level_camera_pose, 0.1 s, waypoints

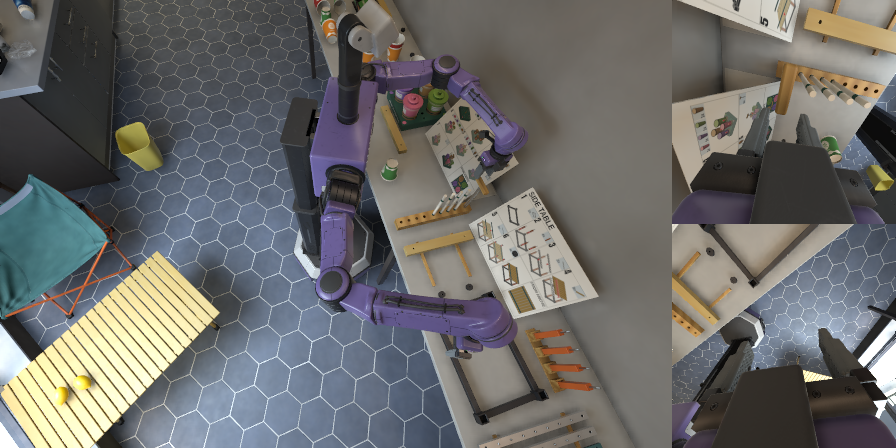R 297 833 69, 0 100 0, -17 0 -99, 94. L 562 1001 660, 0 100 0, -96 0 -27, 40. Base. Camera 1264, 0 91 41, 100 0 0
R574708267500600500483500401094 L641750415500600500404500473040 B500500500

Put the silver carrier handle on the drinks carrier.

R574708268500600500484500401094 L643751409501600500403500475040
